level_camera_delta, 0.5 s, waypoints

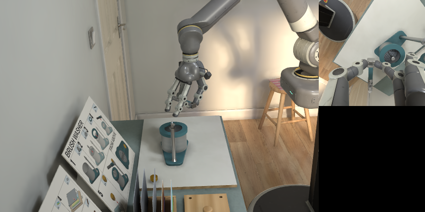R 84 653 1450, 0 100 3, -81 1 -58, 15, tips 0 -23 174, 30 102 174, 0 15 176, -30 94 176. Camera 1668, -3 42 91, 100 6 0

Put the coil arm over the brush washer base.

R430466386502563504485t500524489i500505496m500464480r500500500
